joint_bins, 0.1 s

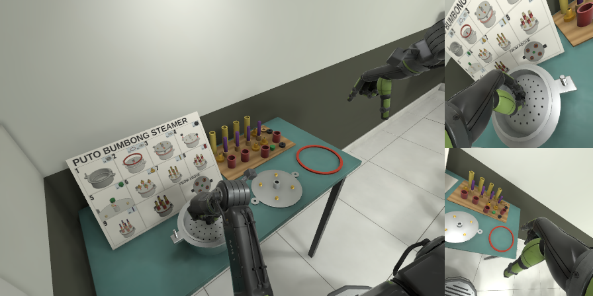R joints 120 10 -74 93 -97 105 -99, 425 38 1148, 0 0 -100, 100 0 0, 72, tips 15 -12 123, 16 105 124, 6 44 75, -10 40 67, -21 39 59. L joints -2 67 21 108 49 -85 36, 422 529 887, 0 0 -100, -86 -51 0, 6, tips 15 -36 124, 24 -52 125, 7 -62 125, -10 -43 55, -22 -42 51. Torso joints 330. Base. Camera 22 597 1470, 75 -23 -62, -34 -94 -6

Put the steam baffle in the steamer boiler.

128 128 128 128 128 128 128 191 128 128 128 128 128 128 128 128 128 128 128 128 128 128 128 128 128 128 128 128 128 128 0 129 137 132 128 126 128 129 120 132 128 128 128 128 128 128 128 128 128 128
